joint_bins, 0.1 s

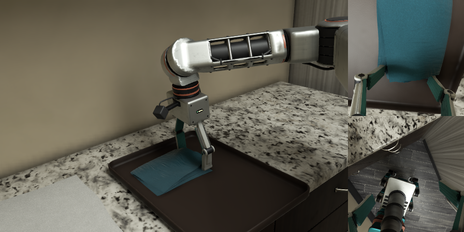R joints 124 7 -97 95 -89 103 -159, 418 28 1159, 0 0 -100, 51 -86 0, 144. L joints 90 -5 95 104 60 109 -5, 417 606 938, 7 -6 -100, 77 63 2, 107. Torso joints 315. Camera -339 528 1376, 91 15 -39, 14 -99 -5

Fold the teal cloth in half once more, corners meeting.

128 128 128 128 128 128 128 255 129 126 128 131 128 128 127 188 128
